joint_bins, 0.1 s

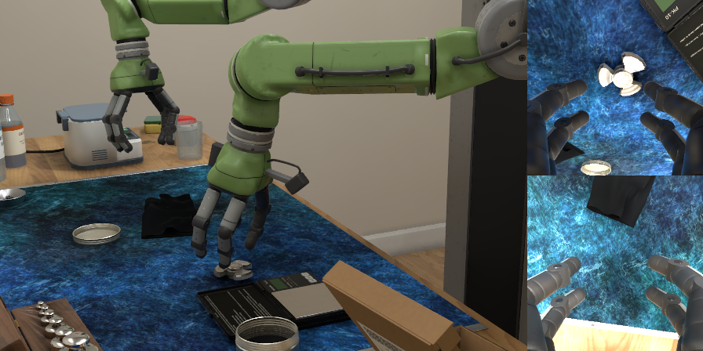R joints 42 -6 43 52 145 121 86, 382 -438 96, -3 17 -98, 98 18 0, 66, tips 18 -41 147, 18 41 147, -18 41 146, -18 -41 146. L joints -32 -13 12 90 158 89 48, 375 -11 42, 17 -19 -97, 74 67 0, 55, tips 18 36 147, 18 -36 147, -18 -36 147, -18 36 147. Torso joints 825. Camera 707 982 439, -35 -90 -28, -93 37 -2

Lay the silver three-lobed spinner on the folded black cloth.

128 128 128 128 128 128 128 134 128 128 128 128 128 128 128 128 128 128 128 128 128 129 127 126 129 125 129 112 128 128 128 128 128 128 128 128 128 128 128 128 128
